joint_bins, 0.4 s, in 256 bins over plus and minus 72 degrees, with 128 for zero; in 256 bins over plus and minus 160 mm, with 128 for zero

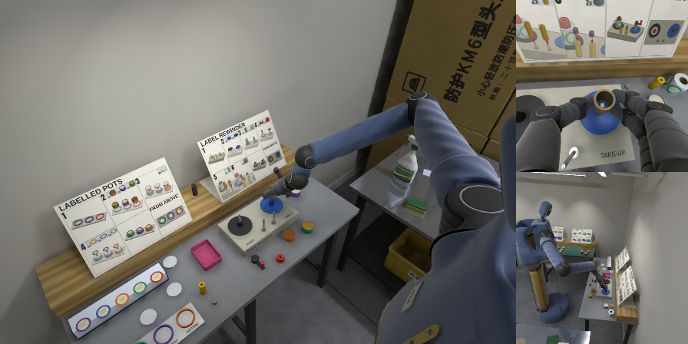R joints 77 76 -102 117 -49 -50 -124, 702 -578 147, 54 -32 -78, -48 -87 3, 25, tips 0 -23 177, 15 24 178, -15 24 178. Torso joints 840. Base. Camera 279 354 1155, 35 -67 -66, -88 -47 0

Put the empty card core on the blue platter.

125 127 127 126 134 127 124 18 128 128 128 128 128 128 128 128 128 128 128 128 128
